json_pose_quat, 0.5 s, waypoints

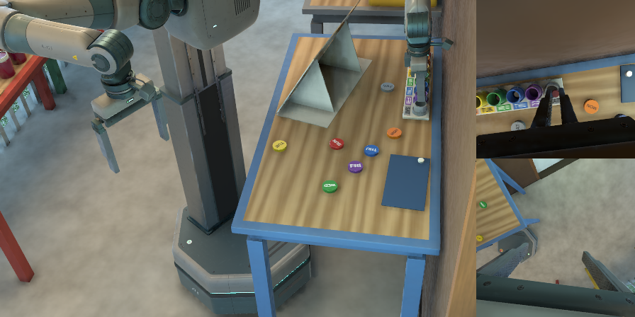R 410 -532 459, 0 0 -100, 0 -100 0, 128. L 506 431 87, 10 6 -99, 55 -84 0, 16. Base. Camera 1394 -998 1356, -59 44 -67, 67 73 -11
{"right": {"position": [0.410, -0.532, 0.459], "rotation": [0.001, -1.000, 0.000, 0.001], "gripper": 0.128}, "left": {"position": [0.506, 0.431, 0.087], "rotation": [0.016, -0.956, -0.286, -0.059], "gripper": 0.016}, "base": [0.000, 0.000, 0.000]}

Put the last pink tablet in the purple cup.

{"right": {"position": [0.410, -0.531, 0.459]}, "left": {"position": [0.470, 0.485, 0.078], "rotation": [0.017, -0.956, -0.286, -0.058], "gripper": 0.000}}
